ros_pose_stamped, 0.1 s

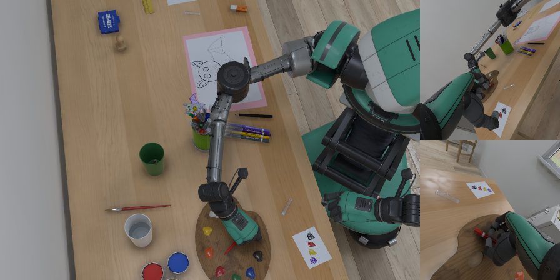R 633 -161 7, -5 1 -100, 14 99 0, 0, tips 18 35 107, 20 55 108, 6 45 63, -10 43 56, -22 42 51. L 488 29 153, 6 -25 -97, -25 93 -26, 39, tips 15 -10 116, 15 -84 117, 6 -43 74, -10 -40 66, -21 -39 60. Camera 1096 22 1496, -39 -26 -88, -55 84 0
right_pose: {position: {x: 0.6325, y: -0.1613, z: 0.0074}, orientation: {x: -0.070, y: -0.997, z: -0.003, w: 0.026}}
right_gripper: {position: 0.0000}
right_thumb: {thumb_x: 0.0182, thumb_y: 0.0353, thumb_z: 0.1073}
right_index: {index_x: 0.0196, index_y: 0.0545, index_z: 0.1085}
right_middle: {middle_x: 0.0062, middle_y: 0.0451, middle_z: 0.0628}
right_ring: {ring_x: -0.0099, ring_y: 0.0433, ring_z: 0.0561}
right_little: {little_x: -0.0216, little_y: 0.0415, little_z: 0.0509}
left_pose: {position: {x: 0.4881, y: 0.0292, z: 0.1531}, orientation: {x: -0.130, y: 0.983, z: -0.129, w: 0.015}}
left_gripper: {position: 0.0392}
left_thumb: {thumb_x: 0.0150, thumb_y: -0.0095, thumb_z: 0.1158}
left_index: {index_x: 0.0149, index_y: -0.0844, index_z: 0.1165}
left_middle: {middle_x: 0.0065, middle_y: -0.0431, middle_z: 0.0737}
left_ring: {ring_x: -0.0097, ring_y: -0.0405, ring_z: 0.0657}
left_little: {little_x: -0.0215, little_y: -0.0395, little_z: 0.0596}

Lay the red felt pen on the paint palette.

right_pose: {position: {x: 0.6328, y: -0.1613, z: 0.0059}, orientation: {x: -0.070, y: -0.997, z: -0.003, w: 0.025}}
right_thumb: {thumb_x: 0.0195, thumb_y: 0.0438, thumb_z: 0.1029}
right_index: {index_x: 0.0206, index_y: 0.0469, index_z: 0.1037}
right_middle: {middle_x: 0.0070, middle_y: 0.0451, middle_z: 0.0631}
right_ring: {ring_x: -0.0103, ring_y: 0.0426, ring_z: 0.0564}
right_little: {little_x: -0.0216, little_y: 0.0416, little_z: 0.0516}
left_gripper: {position: 0.0390}
left_thumb: {thumb_x: 0.0149, thumb_y: -0.0094, thumb_z: 0.1158}
left_index: {index_x: 0.0149, index_y: -0.0839, index_z: 0.1169}
left_middle: {middle_x: 0.0065, middle_y: -0.0432, middle_z: 0.0735}
left_ring: {ring_x: -0.0097, ring_y: -0.0405, ring_z: 0.0652}
left_little: {little_x: -0.0209, little_y: -0.0396, little_z: 0.0590}
